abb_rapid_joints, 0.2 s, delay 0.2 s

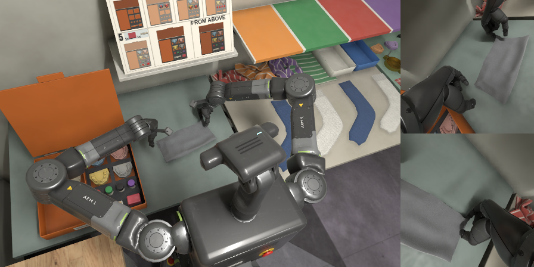R joints 106 28 -121 90 -91 53 -124, 515 -114 831, -37 0 -93, 92 14 -37, 14, tips 16 27 124, 15 67 125, 6 44 72, -10 42 62, -22 39 58. L joints 104 47 -108 115 69 -54 52, 464 131 886, -14 0 -99, -90 43 12, 25, tips 15 -20 124, 15 -75 125, 6 -44 74, -10 -40 66, -21 -39 60. Torso joints 251. Base. Camera -114 215 1901, 46 -23 -86, -34 -94 7
T_ROB_R: MoveAbsJ [105.6,28.3,-120.9,90.2,-91.3,53.1,-123.8], vmax, fine, tool0;
T_ROB_R: g_MoveTo 14.0;
T_ROB_R: Set_thumb [15.9,26.6,123.9];
T_ROB_R: Set_index [15.3,67.4,125.1];
T_ROB_R: Set_middle [6.2,43.9,71.7];
T_ROB_R: Set_ring [-9.9,41.7,62.2];
T_ROB_R: Set_little [-21.5,39.3,58.4];
T_ROB_L: MoveAbsJ [103.7,47.4,-108.4,115.1,69.5,-53.6,51.6], vmax, fine, tool0;
T_ROB_L: g_MoveTo 24.8;
T_ROB_L: Set_thumb [15.1,-19.5,124.1];
T_ROB_L: Set_index [15.4,-74.7,124.9];
T_ROB_L: Set_middle [5.8,-44.0,74.3];
T_ROB_L: Set_ring [-9.6,-40.4,65.8];
T_ROB_L: Set_little [-21.4,-38.8,60.0];
Set_torso [251.3];
Set_base [0.0,0.0,0.0];

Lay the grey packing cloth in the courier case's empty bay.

T_ROB_R: MoveAbsJ [106.4,29.1,-121.1,91.7,-92.5,52.8,-123.2], vmax, fine, tool0;
T_ROB_R: g_MoveTo 21.7;
T_ROB_R: Set_thumb [14.5,19.3,123.9];
T_ROB_R: Set_index [14.9,74.5,125.1];
T_ROB_R: Set_middle [6.3,43.6,74.6];
T_ROB_R: Set_ring [-9.9,41.7,64.6];
T_ROB_R: Set_little [-20.8,39.7,58.5];
T_ROB_L: MoveAbsJ [103.7,47.4,-108.4,115.2,69.4,-53.6,51.7], vmax, fine, tool0;
T_ROB_L: Set_thumb [15.2,-19.4,124.2];
T_ROB_L: Set_index [15.2,-74.7,124.9];
T_ROB_L: Set_middle [5.7,-43.6,74.0];
T_ROB_L: Set_little [-21.3,-38.7,60.0];
Set_base [0.1,0.0,0.0];
